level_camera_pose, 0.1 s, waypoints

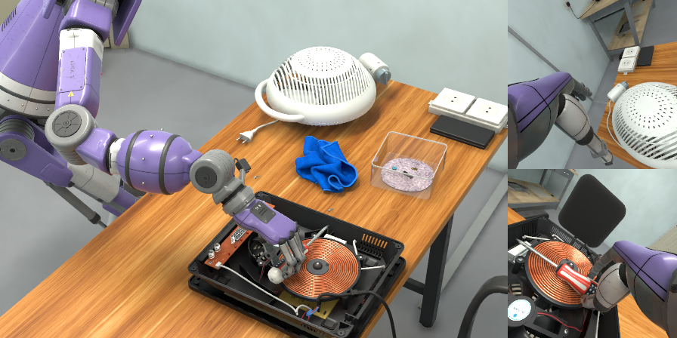R 23 1031 1009, 18 97 -16, 82 -24 -53, 26, tips 16 24 124, 21 65 126, 4 65 125, -13 63 122. L 79 816 1734, 0 100 0, -98 0 -19, 96, tips 15 12 123, 21 -106 124, 4 -106 125, -13 -107 122. Camera 1115, -2 62 78, 100 4 0
R506758502518597484582476447026t500500500i500500500m500500500r500500500 L520704684500600500402500481096t500500500i500500500m500500500r500500500

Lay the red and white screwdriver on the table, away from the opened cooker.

R501747509518597484581476447011t500515496i500490497m500497499r500497500
